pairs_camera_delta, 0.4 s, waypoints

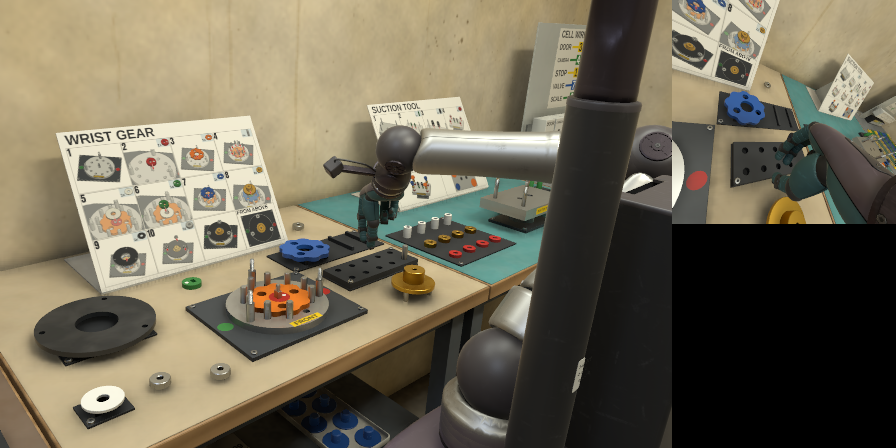R 63 27 1087, -5 91 40, -12 -41 91, 17, tips 14 31 124, 24 62 126, 6 63 126, -10 41 66, -21 40 59. Base. Camera 1338, 5 -94 -34

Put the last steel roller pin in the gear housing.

position x=+80 y=-17 z=+88 rotation rx=-0.4 ry=-0.1 rz=+0.3 grip=+1 thumb thumb_x=+0 thumb_y=+0 thumb_z=+0 index index_x=+0 index_y=+0 index_z=+0 middle middle_x=+0 middle_y=+0 middle_z=+0 ring ring_x=+0 ring_y=+0 ring_z=+0 little little_x=-1 little_y=+0 little_z=-1 | base forward=+0 left=+0 turn_left=+0.0
